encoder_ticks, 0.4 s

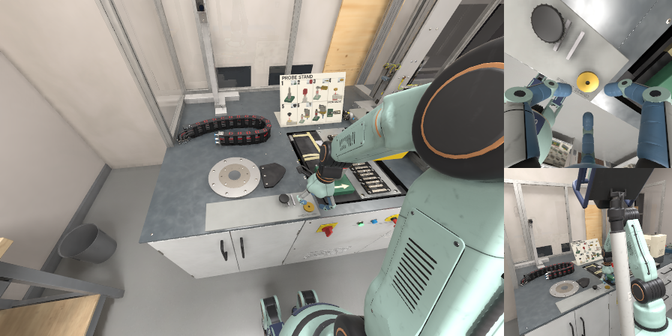R joints 13 12 124 3 36 69, 359 -86 921, 0 0 -100, 10 -100 0, 53, tips 0 -34 135, 30 17 136, -30 17 135. Torso joints 250. Base. Camera 52 199 1497, 66 -10 -74, -14 -99 0
2195,2183,3454,2085,2457,2834,53,0,-34,135,30,17,136,-30,17,135,250,0,0,2048

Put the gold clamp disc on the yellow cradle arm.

2193,2202,3452,2084,2444,2829,53,0,-35,135,31,17,136,-30,17,135,250,0,0,2048
